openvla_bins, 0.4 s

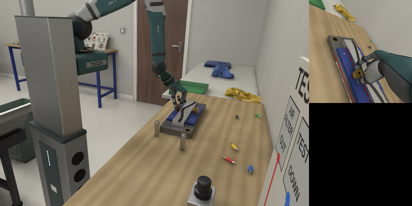R 125 10 1136, -3 93 36, 99 -2 13, 5, tips -1 33 124, 29 61 125, 6 45 70. Base. Camera 490, 4 -93 -36

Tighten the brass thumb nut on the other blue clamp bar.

128 128 128 128 128 128 0 132 128 127 123 130 128 128 128 128 128 128 128
